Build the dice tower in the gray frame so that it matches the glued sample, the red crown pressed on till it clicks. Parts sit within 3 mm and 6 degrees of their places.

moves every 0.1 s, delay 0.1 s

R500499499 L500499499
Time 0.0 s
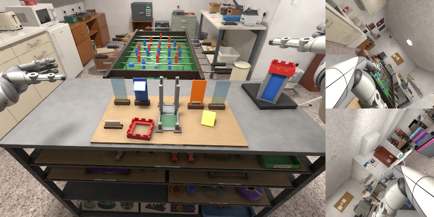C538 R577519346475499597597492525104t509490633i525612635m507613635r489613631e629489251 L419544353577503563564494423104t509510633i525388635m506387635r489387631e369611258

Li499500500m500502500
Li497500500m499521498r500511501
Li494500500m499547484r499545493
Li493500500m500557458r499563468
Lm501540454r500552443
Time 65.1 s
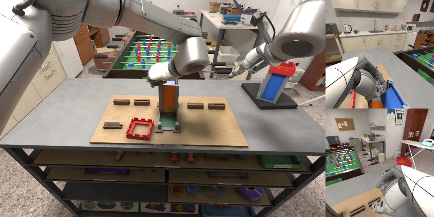C539 R560554371456582538568503573038t514524634i526578635m507578635r489543572e632506280 L495576391505583556599501490004t517457633i525436633m506438632r489457571e453498319

L499498499i501491502
L499496499m500496502
L499489499i500499500m500500501
L498482498i500501500m500502500
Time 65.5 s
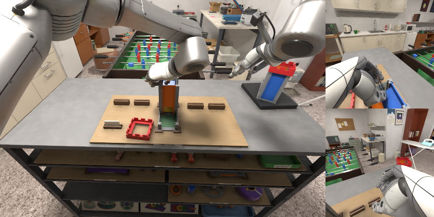C539 R560554371456582538568503573038t514524634i526578635m507578635r489543572e632506280 L495575391505583556599501490030t515471634i526425635m506425635r489457571e453498319

L493479495500504500500i500502500m500501500
L487481493500508500500
L478487489500513500500
L472495485500517500500
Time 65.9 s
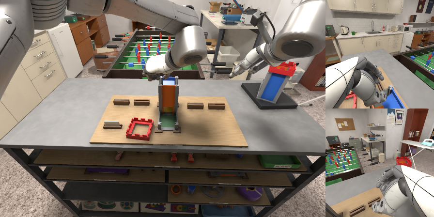C539 R559554371456582538568503573038t514524634i526578635m507578635r489543572e632506280 L492568389508583556599502484029t515472634i526426635m506426635r489457571e448492316

L470500483499518501500
L471503483499518501500e457489489
L473504484499519500500e457492488
L474505485499519500500
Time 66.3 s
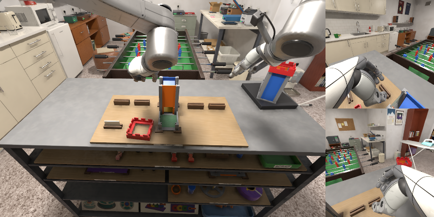C539 R560554371456582538568503573038t514524634i526578635m507578635r489543572e632506280 L482567383521583552591502459029t515472634i526427635m506426635r489457571e429485311

L474506486499518500500
L475507486499518500500
L476508486499519501500
L476508487499519501500
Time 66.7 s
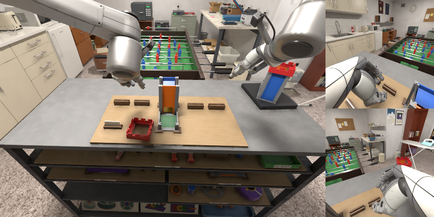C539 R560555371456582538568503573038t514524634i526578635m507578635r489543572e632506280 L472571377534584543576502435029t515472634i526427635m506426635r489457571e409485304

L476509487499518500500
L476510487499518500500
L477511488500519500500e463511480
L478512488500519500500
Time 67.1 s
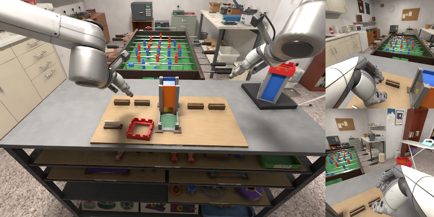C539 R560555371456582538568503573038t514524634i526578635m507578635r489543572e633506280 L463575371544585531555502417029t515472634i526427635m506426635r489457571e391489296

L478514488499518500500
L478516489499518500500
L478519489499519500500e475517486
L480522489499519500500e477520490
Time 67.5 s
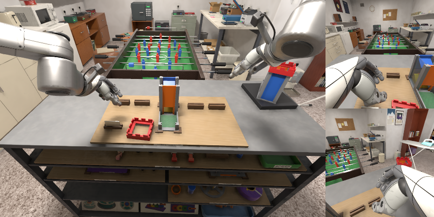C538 R560554371456582538568503573038t514524634i526578635m507578635r489543572e633506280 L454581366550585517530502405029t515472634i526427635m506426635r489457571e378494288

L483525492499516500500e483521496
L487526494500514499500e489521502
L492524496500511499500e490522504
L496520499500507500500e491524506
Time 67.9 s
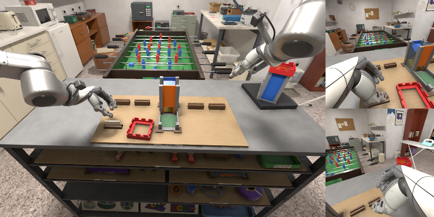C538 R560554371456582538568503573038t514524634i526578635m507578635r489543572e633506280 L447592361552585503505500400029t515472634i526427635m506426635r489457571e370502284

L498514499500503500500e493520505
L500506499
hold
hold
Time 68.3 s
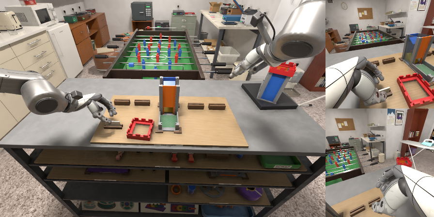C539 R560554371456582538568503573038t514524634i526578635m507578635r489543572e633506280 L446598361552585500498501400029t515472634i526427635m506426635r489457571e367509285

hold
hold
L501500498
L502501498
hold
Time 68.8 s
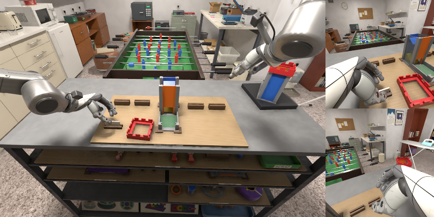C539 R560554371456582538568503573038t514524634i526578635m507578635r489543572e633506280 L446598361552585500499500400029t515472634i526427635m506426635r489457571e367509285

hold
L501500499
L501508499e501508506
L501516498501501500500e500514508
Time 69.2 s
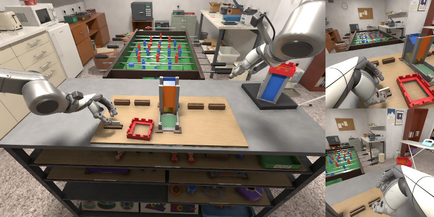C538 R560554371456582538568503573038t514524634i526578635m507578635r489543572e633506280 L446598361552585500499501400029t515472634i526427635m506426635r489457571e367508286

L500517498
L500513499
L500507499
hold
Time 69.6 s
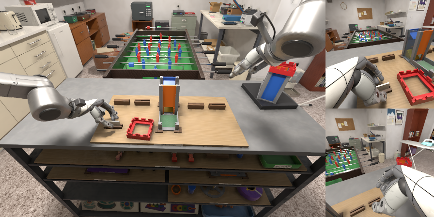C539 R560554371456582538568503573038t514524634i526578635m507578635r489543572e633506280 L446605361552585500498501400029t515472634i526427635m506426635r489457571e367513288

hold
hold
hold
L501500499t501492501i501505500m500505501
Lt502489500i500508499m500508498
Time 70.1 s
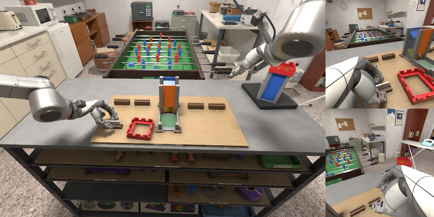C539 R560554371456582538568503573038t514524634i526578635m507578635r489543572e633506280 L446605361552585500498501400029t515472634i526427635m506426635r489457571e367514288

Lt502488499i500508498m500509497
Lt503485497i499509497m500509496
Lt502487497i499508498m500508497
Li499506499m500507498
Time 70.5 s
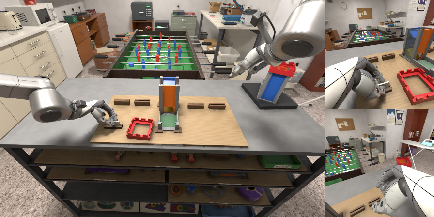C539 R560554371456582538568503573038t514524634i526578635m507578635r489543572e633506280 L446605361552585500498501400002t518456633i526438633m506438632r489457571e367514288

Lt502489497i498506499m499507498
Lt503484495i498508497m499507497
Lt504482493i498509496m499508495
Lt504479491m500509495
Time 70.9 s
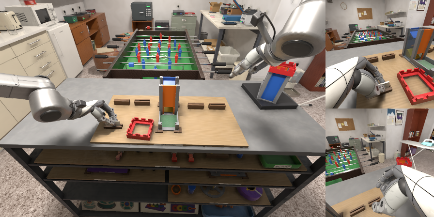C538 R560554371456582538568503573038t514524634i526578635m507578635r489543572e633506280 L446605361552585500498501400000t518455634i525439634m506440632r489457571e367514288

Lt505478490
Li499509496
L500498499
L501492499
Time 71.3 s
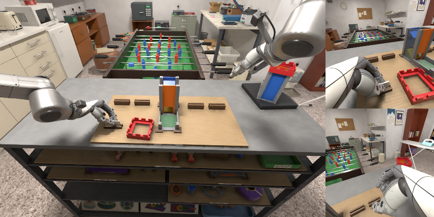C538 R560554371456582538568503573038t514524634i526578635m507578635r489543572e633506280 L446605361552585500498501400000t518454633i525439633m507439632r489457571e367514289

L503485499e497499496
L509479498e498498497
L518476497501501500500e505492502
L533477496e514490512
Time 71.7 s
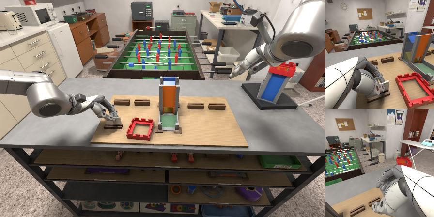C538 R560554371456582538568503573038t514524634i526578635m507578635r489543572e633506280 L449599361552585500498502400000t518454633i525438633m507440632r489457571e366513287

L545482495501502500500e519494521
L552486496e523498527
L553490496501501500500e526501530
L553493495502502500500e529504531
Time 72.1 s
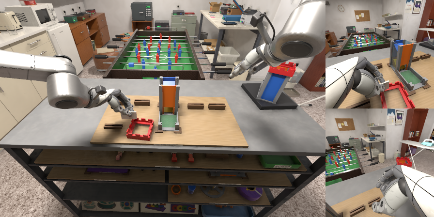C538 R560554371456582538568503573038t514524634i526578635m507578635r489543572e633506280 L467592360552585500496503400000t518454633i525438633m507440632r489457571e373510294

L552495495e531505531
L552497495502501499500e533507531
L551499495502501499500e535508530
L545503495e535509527
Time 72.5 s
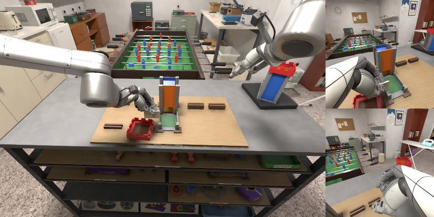C539 R560554371456582538568503573038t514524634i526578635m507578635r489543572e632506280 L490590359553585501493505400000t518454633i525438633m507440632r489457571e386511307

L536506496501501500500
L522508498
L510509498
L502506498
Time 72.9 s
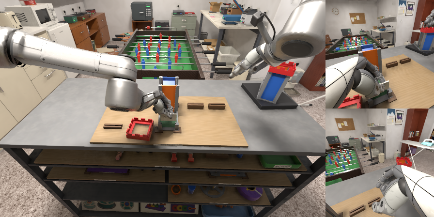C539 R560554371456582538568503573038t514524634i526578635m507578635r489543572e632506280 L503593358552585501492506400000t518454633i525438633m507440632r489457571e397515316

hold
hold
hold
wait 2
L498499500
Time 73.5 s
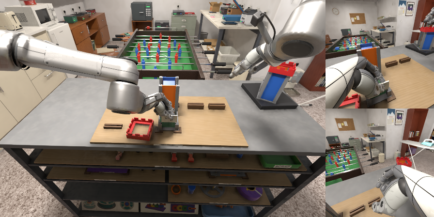C539 R560554371456582538568503573038t514524634i526578635m507578635r489543572e632506280 L504594358553585501492506400000t518454633i525438633m507440632r489457571e398516317

L497499500
L498499499
hold
hold
L499503499
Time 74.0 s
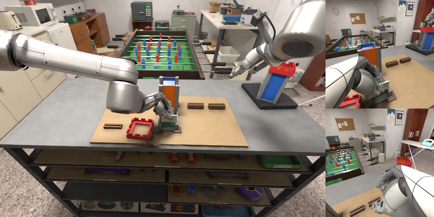C539 R560554371456582538568503573038t514524634i526578635m507578635r489543572e632506280 L503594358553585501492506400000t518454633i525438633m507440632r489457571e398516317

L499506499499499499500
L499507499
L499506499
L499504498
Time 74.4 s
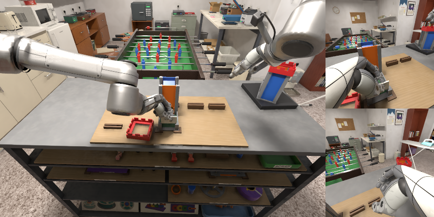C539 R560554371456582538568503573038t514524634i526578635m507578635r489543572e632506280 L503597358553585501493505400000t518454633i525438633m507440632r489457571e398518317

L499501499500500500500
L499499499
hold
L499500499
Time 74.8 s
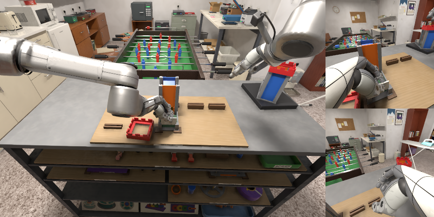C539 R560554371456582538568503573038t514524634i526578635m507578635r489543572e632506280 L503598358553585500493505400000t518454633i525438633m507440632r489457571e398519317

L499506499
L499512499
L499513499
L500511499500499501500
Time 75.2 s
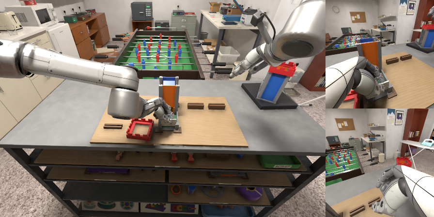C539 R560554371456582538568503573038t514524634i526578635m507578635r489543572e632506280 L503600358553585500493505400000t518454633i525438633m507440632r489457571e398522318

L500506498
L500502498500500500500
L499499499
hold
